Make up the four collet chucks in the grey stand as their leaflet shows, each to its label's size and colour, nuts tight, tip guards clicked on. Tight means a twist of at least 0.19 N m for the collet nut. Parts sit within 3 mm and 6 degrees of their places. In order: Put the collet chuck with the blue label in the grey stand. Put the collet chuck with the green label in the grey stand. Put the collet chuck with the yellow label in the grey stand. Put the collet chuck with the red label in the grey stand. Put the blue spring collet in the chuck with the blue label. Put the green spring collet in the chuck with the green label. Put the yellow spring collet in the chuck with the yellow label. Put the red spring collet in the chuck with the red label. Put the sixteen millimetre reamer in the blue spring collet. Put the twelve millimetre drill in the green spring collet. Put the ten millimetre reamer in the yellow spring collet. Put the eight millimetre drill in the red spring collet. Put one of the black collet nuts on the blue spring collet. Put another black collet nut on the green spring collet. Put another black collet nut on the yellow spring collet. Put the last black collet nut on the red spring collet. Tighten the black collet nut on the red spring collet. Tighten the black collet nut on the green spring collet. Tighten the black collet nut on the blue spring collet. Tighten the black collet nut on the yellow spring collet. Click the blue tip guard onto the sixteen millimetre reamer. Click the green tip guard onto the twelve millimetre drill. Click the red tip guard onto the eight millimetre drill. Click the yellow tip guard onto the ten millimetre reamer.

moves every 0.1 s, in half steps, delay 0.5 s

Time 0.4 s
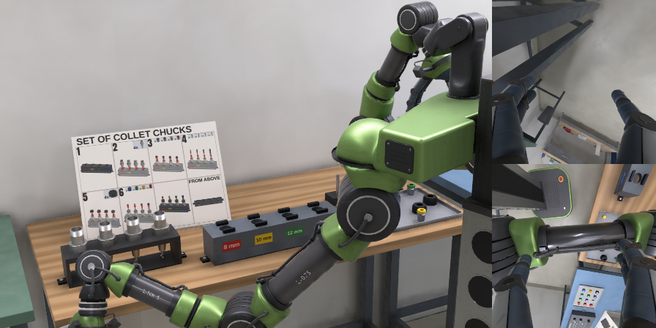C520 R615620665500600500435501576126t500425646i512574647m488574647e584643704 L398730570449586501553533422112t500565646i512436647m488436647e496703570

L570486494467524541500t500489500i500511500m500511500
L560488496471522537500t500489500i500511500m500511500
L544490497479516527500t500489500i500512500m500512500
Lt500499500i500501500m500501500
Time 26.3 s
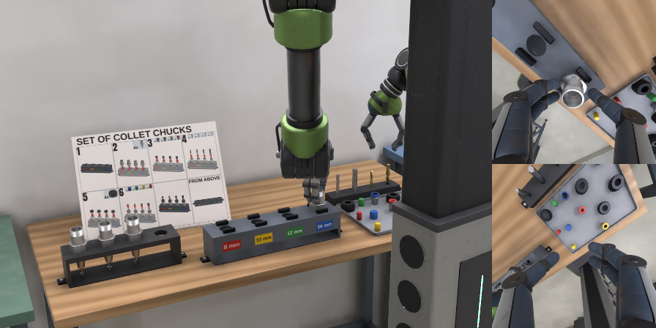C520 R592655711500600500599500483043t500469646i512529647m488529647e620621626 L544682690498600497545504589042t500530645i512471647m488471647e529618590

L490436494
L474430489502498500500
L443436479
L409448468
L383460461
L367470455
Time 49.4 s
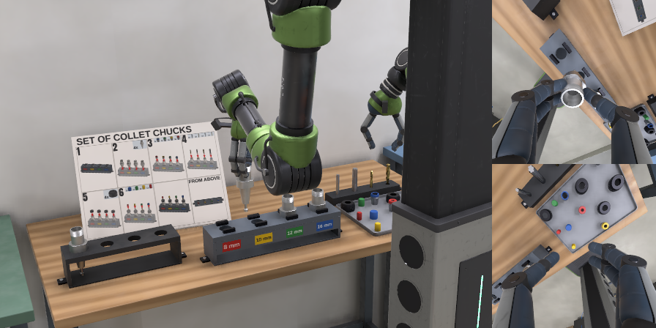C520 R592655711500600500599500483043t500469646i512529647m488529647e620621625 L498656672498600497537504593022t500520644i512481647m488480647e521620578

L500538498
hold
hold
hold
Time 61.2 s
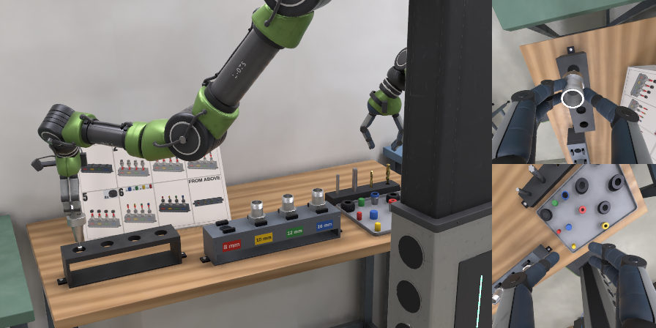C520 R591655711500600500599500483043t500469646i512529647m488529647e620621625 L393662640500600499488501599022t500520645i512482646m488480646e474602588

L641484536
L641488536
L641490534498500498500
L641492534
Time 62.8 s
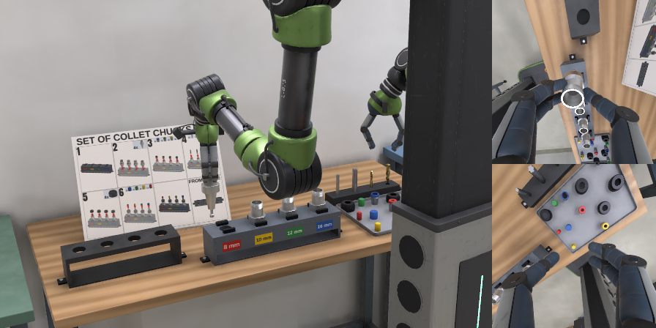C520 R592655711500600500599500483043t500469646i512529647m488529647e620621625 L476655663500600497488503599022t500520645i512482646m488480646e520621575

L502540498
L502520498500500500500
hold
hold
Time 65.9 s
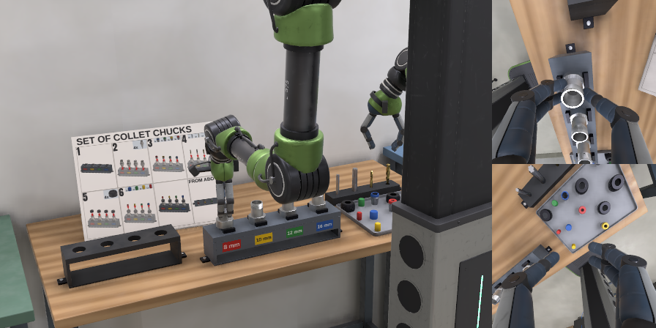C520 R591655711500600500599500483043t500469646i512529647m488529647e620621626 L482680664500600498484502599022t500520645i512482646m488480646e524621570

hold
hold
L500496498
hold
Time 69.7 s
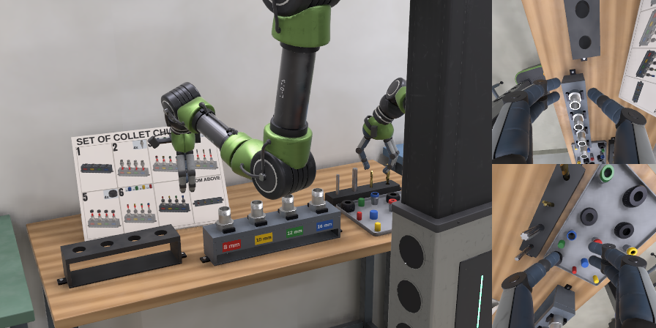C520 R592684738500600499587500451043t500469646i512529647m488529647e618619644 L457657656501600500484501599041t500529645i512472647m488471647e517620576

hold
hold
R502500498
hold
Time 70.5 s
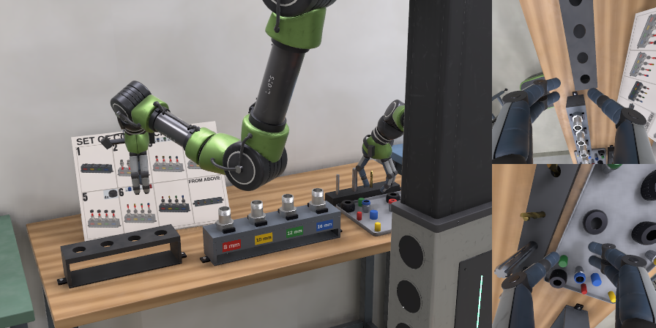C520 R592697740500600500581500441043t500469646i512529647m488529647e618618647 L433654648501600500486500599041t500529645i512472647m488471647e503617581

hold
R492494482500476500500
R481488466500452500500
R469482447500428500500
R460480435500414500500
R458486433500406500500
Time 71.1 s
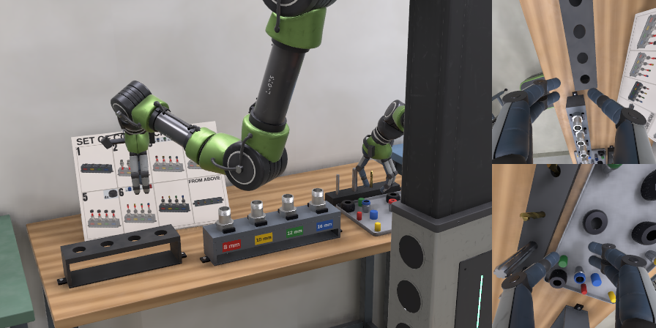C520 R592697740500600500581500441043t500469646i512529647m488529647e618618647 L433654648501600500486501599041t500529645i512472647m488471647e503617581

R462494439500404500500
R473508457500412500500
R483520474498424500500
R494518488498450500500
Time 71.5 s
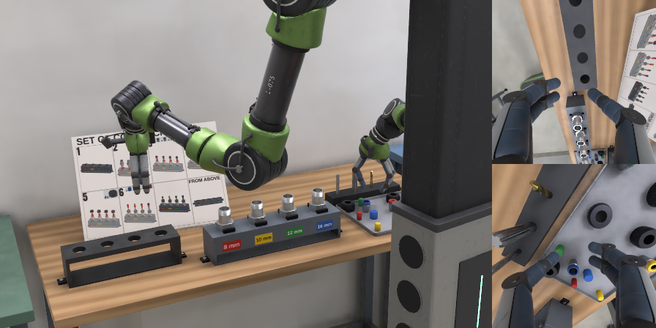C520 R589695734500600500593500464043t500469646i512529647m488529647e618618645 L433654648500600500486501599041t500529645i512472647m488471647e504617581

hold
hold
hold
hold
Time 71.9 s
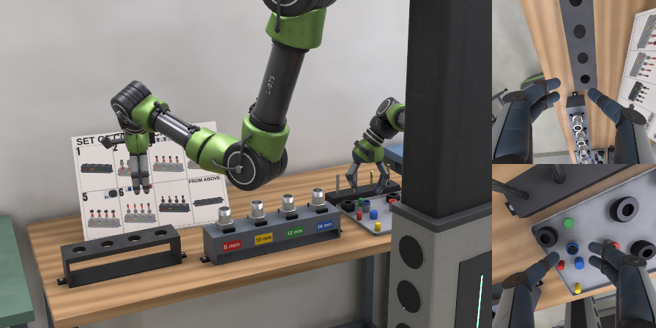C520 R583695725501600501599499515043t500469646i512529647m488529647e617619644 L433654648501600500486500599041t500529645i512472647m488471647e503617581

hold
R500512500t500505500i500495500m500495500
R500526500500500502500
R500534500t500505500i500495500m500495500
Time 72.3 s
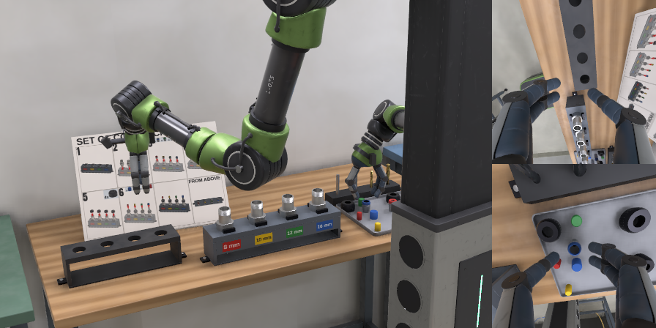C520 R583697724500600500595499531043t500469646i512529647m488529647e616618648 L433654648500600500486501599041t500529645i512472647m488471647e503617581

R502532498t500507498i500495499m500495499
R502522498t500502500i500498500m500498500
hold
Rt500498501
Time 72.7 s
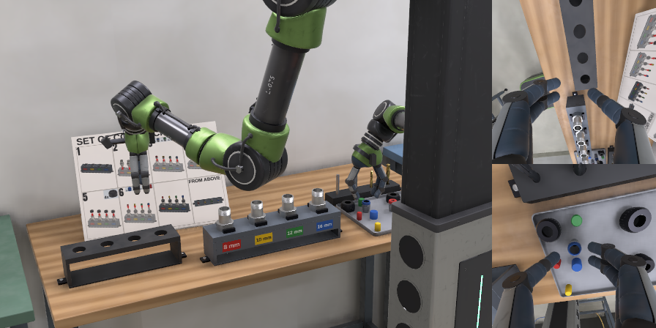C520 R583698724500600500595500531039t500471646i512527647m488528647e616618648 L433654648501600500486500599041t500529645i512472647m488471647e504617581

hold
hold
Rt500505500i500495500m500495500
hold
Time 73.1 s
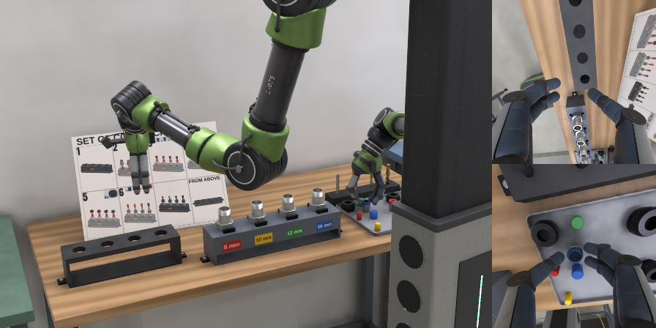C520 R583703724500600500595500531029t500477645i512523646m488523646e615617650 L433654648500600500486501599041t500529645i512472647m488471647e503617581

Rt500505500i500495500m500495500
Rt500505500i500495500m500495500
Rt500505500i500495500m500495500
Rt500501500i500495500m500495500
Rt500503499i500499499m500498499
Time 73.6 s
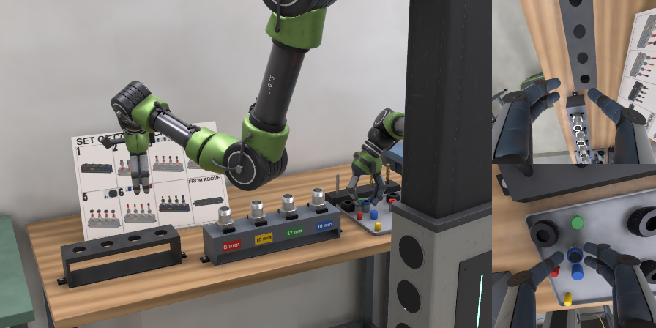C520 R583703724500600500595500531026t500478646i512521647m488521647e615617650 L433654648501600500486501599041t500529645i512472647m488471647e504617581

Rt500506497i500497498m500496498
Rt500508497i500496498m500496498
hold
Ri500495498m500495498
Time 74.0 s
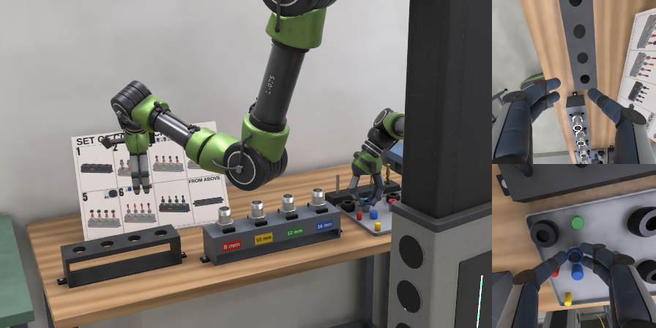C520 R583703724500600500595500531018t500482646i512517647m488517647e615617650 L433654648501600500486501599041t500529645i512472647m488471647e504617581

hold
R500494498
R500472498
R498446496
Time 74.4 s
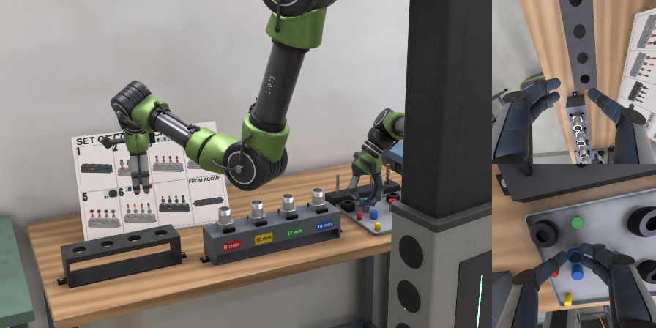C520 R583703724500600500595500531016t500483645i512516646m488517647e615617650 L433654648501600500486501599041t500529645i512472647m488471647e504617581

R488416486
R473398473
R455394455
R440400444
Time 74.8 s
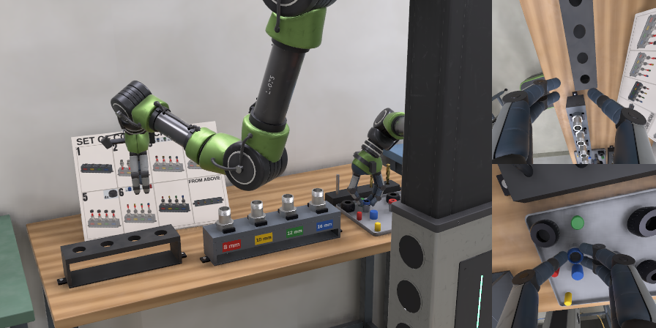C520 R582703724500600500595500531016t500483645i512516646m488516646e615617650 L433654648501600500486501599041t500529645i512472647m488471647e504617581

R428410434
R422420428
R418430422
R414438420
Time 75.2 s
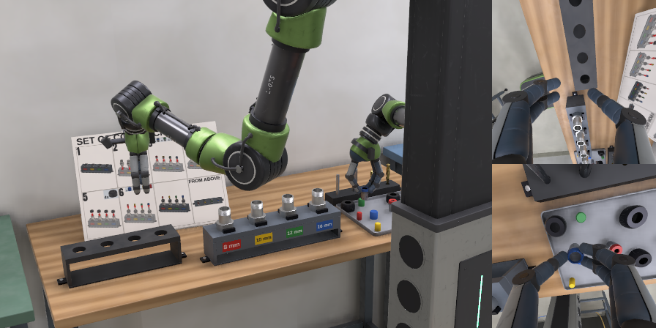C520 R580690722500600500595500531016t500483645i512516646m488516646e616618645 L433654648500600500486501599041t500529645i512472647m488471647e504617581

R412446416
R410454416
R414466418
R420482426
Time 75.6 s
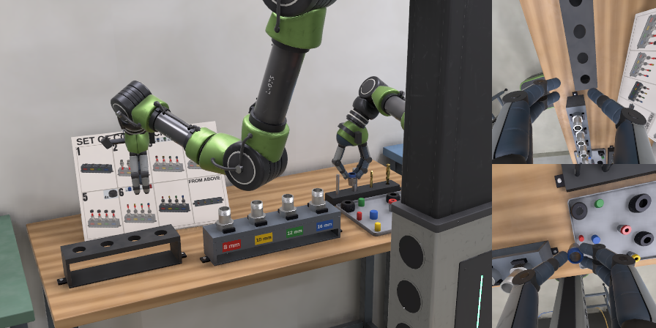C520 R568675712500600501595500531016t500483645i512516646m488516646e616620637 L433654648501600500486501599041t500529645i512472647m488471647e503617581

R440504444
R463522465
R484522482
R496514492
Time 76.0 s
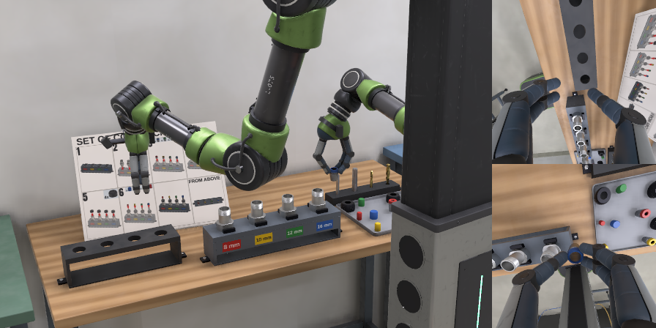C520 R554667699500600501595499531016t500483645i512516646m488516646e616621631 L433654648501600500486501599041t500529645i512472647m488471647e503617581

hold
hold
hold
hold
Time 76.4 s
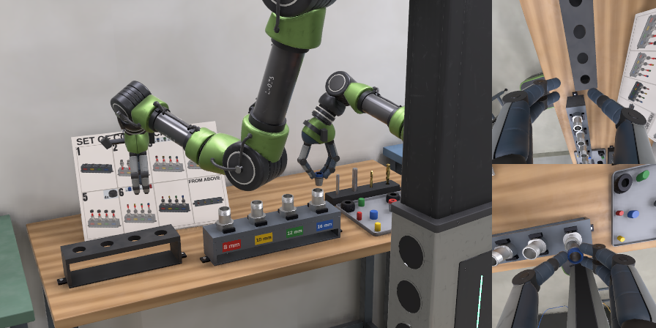C520 R544668690500600500595500531016t500483645i512516646m488516646e615621629 L433654648501600500486501599041t500529645i512472647m488471647e503617581

hold
R502502498
R500504498
R500508498
R500510498
R500512498
R502512498
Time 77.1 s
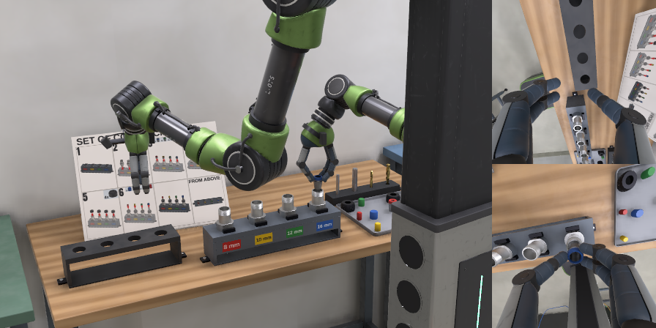C520 R544669689500600500595500531016t500483645i512516646m488516646e616621628 L433654648501600500486500599041t500529645i512472647m488471647e503617581

R502514498
R502512498
R502512498
R502512498
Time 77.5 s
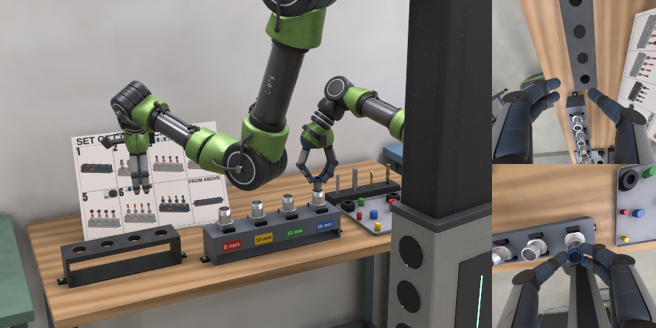C520 R544670689500600500595500531016t500483645i512516646m488516646e616621628 L433654648501600500486500599041t500529645i512472647m488471647e503617581

R502512500
R502512500
R502510500
hold
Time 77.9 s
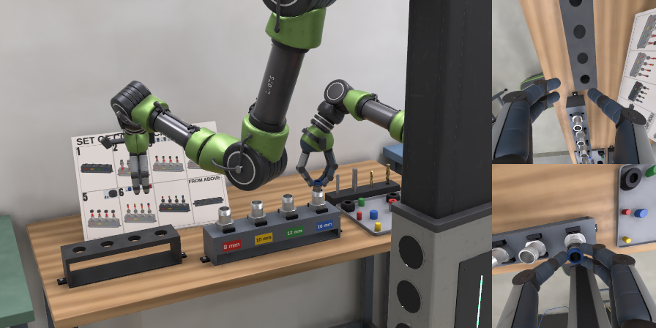C520 R544672689500600500595500531016t500483645i512516646m488516646e616621628 L433654648501600500486500599041t500529645i512472647m488471647e503617581

hold
hold
hold
hold
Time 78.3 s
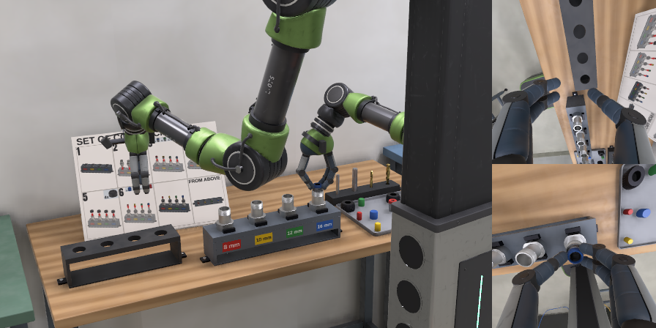C520 R544675689500600500595500531016t500483645i512516646m488516646e616621628 L433654648501600500486500599041t500529645i512472647m488471647e503617581

Rt500503499i500498499m500497499
Rt500501500i500500501m500500501
Rt500498500i500501500m500502500
Rt500497500i500503500m500503500
Rt500496500i500504500m500505500
Rt500493500i500507500m500508500
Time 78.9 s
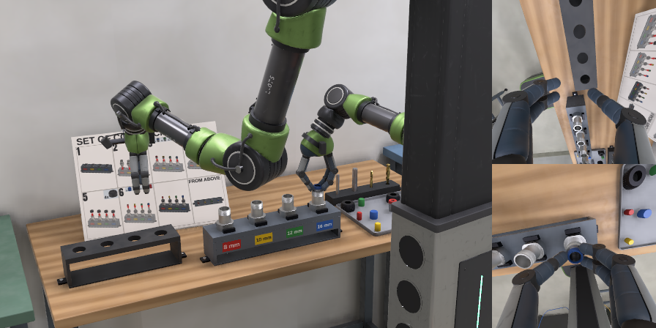C520 R544675689500600500595500531016t500483645i512516646m488516646e616621628 L433654648501600500486500599041t500529645i512472647m488471647e503617581

hold
Ri500504500m500504500
hold
Ri500501500
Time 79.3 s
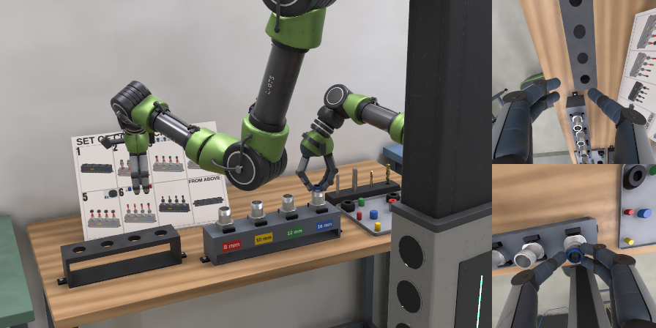C520 R544675689500600500595500531020t500481645i512518646m488517646e616621628 L433654648501600500486500599041t500529645i512472647m488471647e503617581

Ri500501500
R502496498
R504484500500502500500
R506464502500508500500
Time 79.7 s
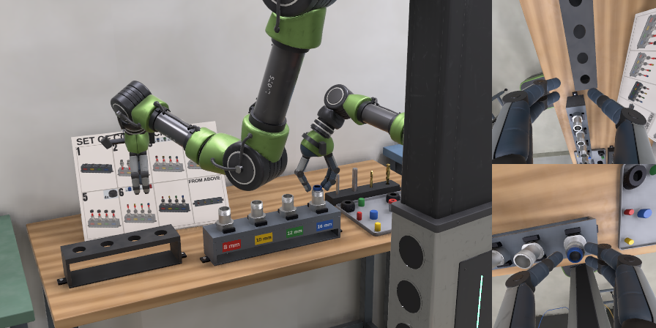C520 R544675689500600500595500531033t500474645i512524647m488525646e616621628 L433654648501600500486500599041t500529645i512472647m488471647e503617581

R522452515500516500500
R547452537500526500500
R576464560500532500500
R596480576500536500500
R610494585500538500500
R614502591500538500500
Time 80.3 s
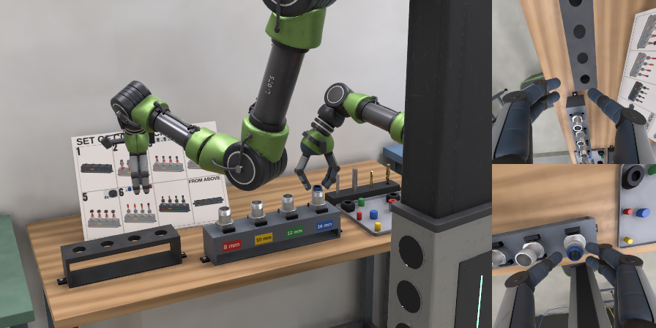C520 R544673689500600500595500530034t500474645i512525647m488525646e616621628 L433654648501600500486500599041t500529645i512472647m488471647e503617581

R616510593500538500500
R616514593500536498500
R616520593502536498500
R616522593502536498500
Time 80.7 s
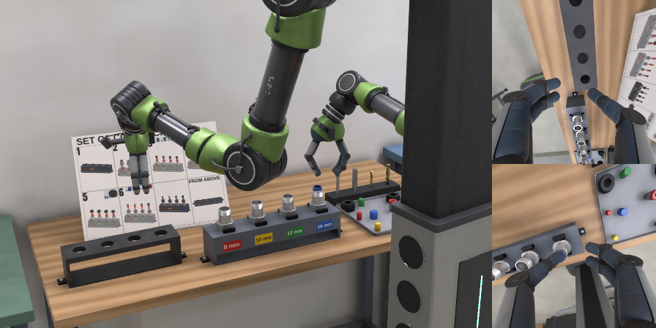C520 R553667697500600500599500515034t500474645i512525647m488525646e617621628 L433654648501600500486500599041t500529645i512472647m488471647e503617581

R614526591502538498500
R614528591502538498500
R612534589502538498500
R612538589502536498500
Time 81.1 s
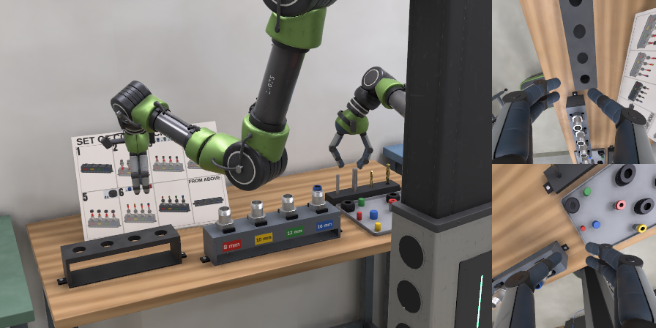C520 R571668713499600499600501493034t500474645i512525647m488525646e618621631 L433654648501600500486500599041t500529645i512472647m488471647e503617581

R610544587500536500500
R610550587500536500500
R604560581500538500500
R596574576502538498500
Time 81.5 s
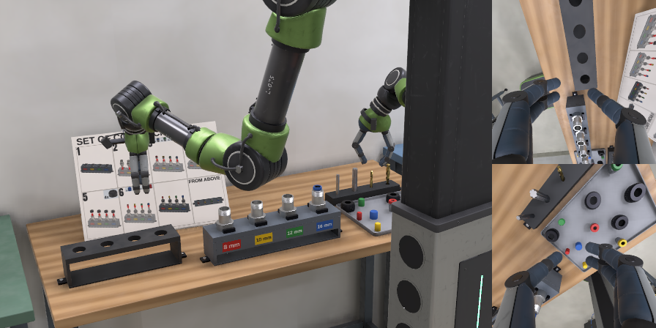C520 R590672728499600500596501473034t500474645i512525647m488525646e619620638 L433654648501600500486500599041t500529645i512472647m488471647e503617581

R578582560502534498500
R551584541502528498500
R527568519502520498500
R510542506
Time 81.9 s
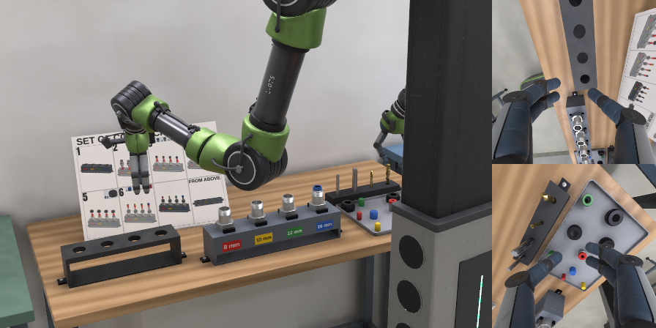C520 R607680742499600499589501454034t500474645i512525647m488525646e622618649 L433654648501600500486500599041t500529645i512472647m488471647e503617581

hold
R500504498
hold
hold
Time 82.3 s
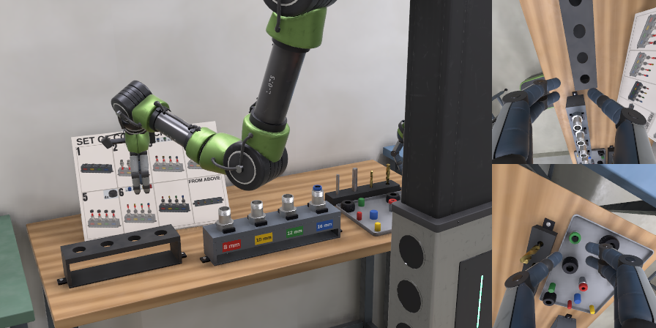C520 R621692754499600499578500437034t500474645i512525647m488525646e626613660 L433654648500600500486500599041t500529645i512472647m488471647e504617581

R500512498
R498522500t500504499i500497499m500498500
R498530498t500502500i500498500m500499500
R498528498t500503500i500498500m500499500
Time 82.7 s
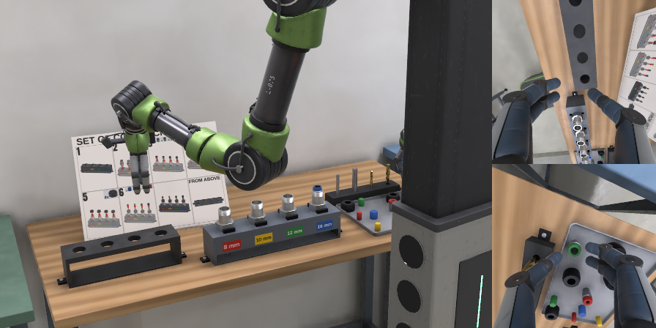C520 R622698755500600500575500434034t500474645i512525647m488525646e626612662 L433654648500600500486501599041t500529645i512472647m488471647e504617581

R500518498t500499500i500501500m500501500
Rt500499500i500500501m500500501
hold
hold
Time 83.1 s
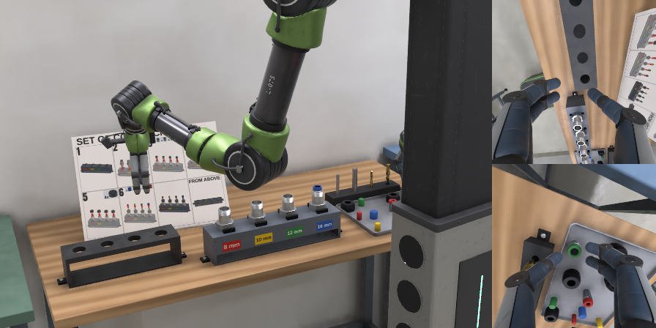C520 R622699755500600500575500434033t500474645i512525646m488524646e626612663 L433654648500600500486501599041t500529645i512472647m488471647e504617581

hold
Ri500500499
Rt500504500i500493499m500494499
Ri500494499
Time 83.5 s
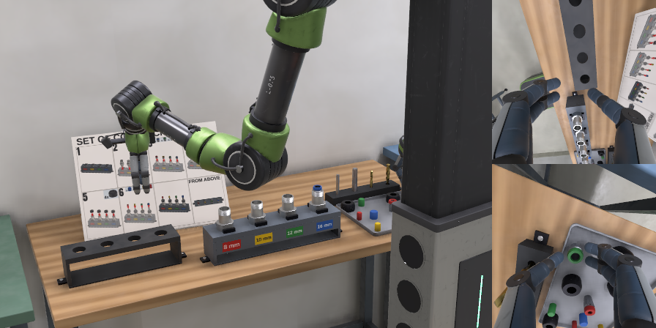C520 R622703755500600500575500434031t500476645i512524646m488524646e626611665 L433654648500600500486501599041t500529645i512472647m488471647e504617581

Rt500504500i500495500m500494500
Rt500504500i500496500m500495500
Rt500504500i500496500m500496500
Rt500504500i500495500m500495500
Rt500499500i500495500m500499500
Rt500502499i500499499m500498499
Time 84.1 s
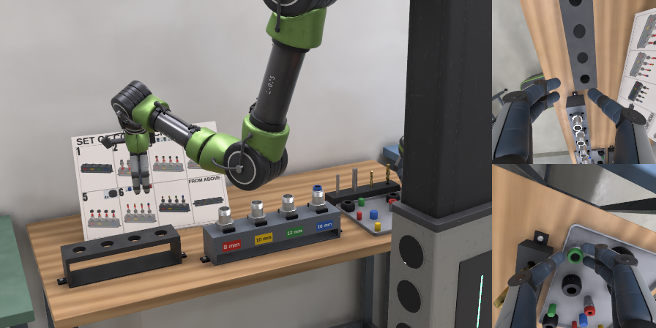C520 R622703755500600500575500434023t500479645i512519646m488519646e626611665 L433654648500600500486501599041t500529645i512472647m488471647e504617581

Rt500505498i500498498m500496498
Rt500507498
Rt500505498i500498499m500497499
Rt500504499
hold
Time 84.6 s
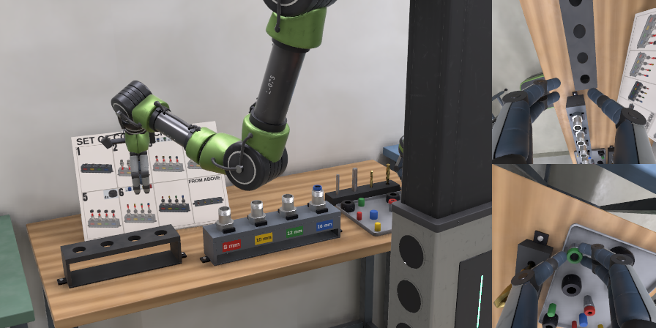C520 R622703755500600500575500434018t500480646i512514647m488516647e626611665 L433654648500600500486501599041t500529645i512472647m488471647e504617581

Ri500497499m500496499
hold
Rt500504499
R500494498
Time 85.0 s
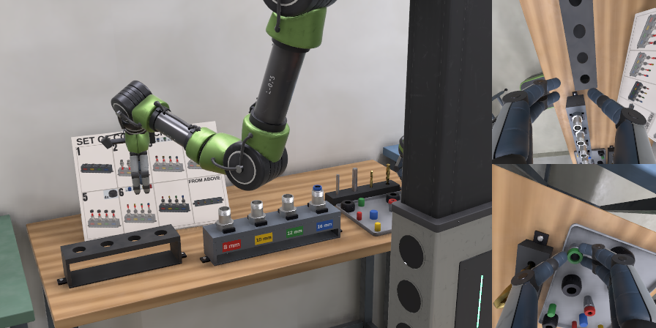C520 R622703755500600500575500434016t500482645i512515646m488516647e626611665 L433654648500600500486501599041t500529645i512472647m488471647e504617581

R498470496502498500500
R494440492502496500500t500505498
R473412479500492500500i500496499m500495498
R451400461500486500500
R426404442500484500500
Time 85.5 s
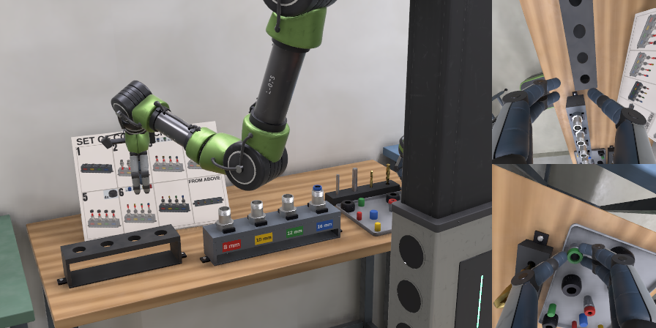C520 R622703755500600500575500434016t500482645i512515646m488516647e626611665 L433654648500600500486501599041t500529645i512472647m488471647e504617581

R410416430500482500500
R398428423500482500500
R394438421498482500500
R390446419498482500500
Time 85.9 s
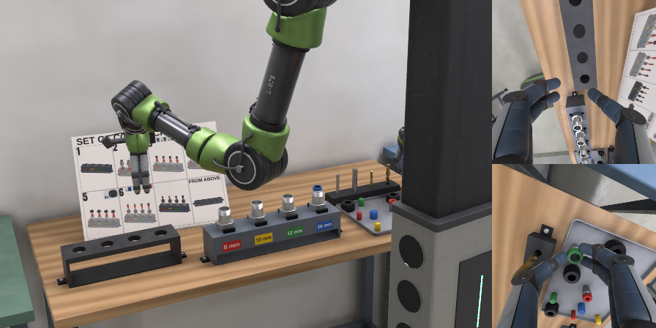C520 R620694753500600500577500436016t500482645i512515646m488516647e625613660 L433654648500600499486501599041t500529645i512472647m488471647e504617581

R390452417498482500500
R388458415498480502500
R388462415500482502500
R388464415500484502500
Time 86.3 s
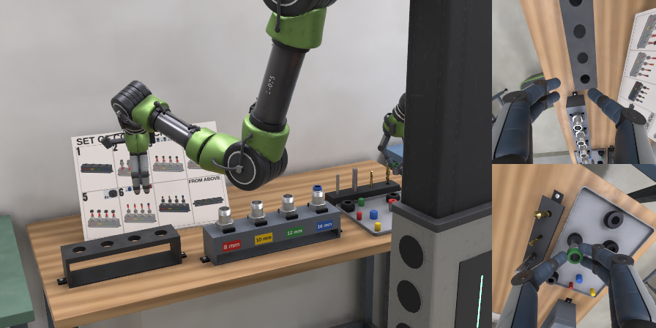C520 R606681743500600501583500444016t500482645i512515646m488516646e621618648 L433654648500600499486501599041t500529645i512472647m488471647e504617581

R386466415500486502500
R386470413498486502500
R386472413498486502500
R386474413498488500500
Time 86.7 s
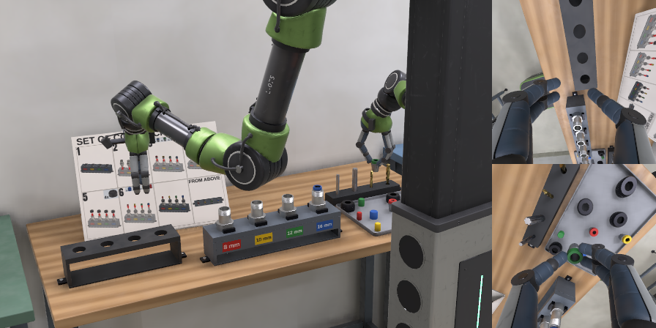C520 R587673729500600500588500453016t500482645i512515646m488516646e619620637 L433654648500600499486501599041t500529645i512472647m488471647e503617581

R386476413500488502500
R386480413500486502500
R386484413500484502500
R384488413498482502500
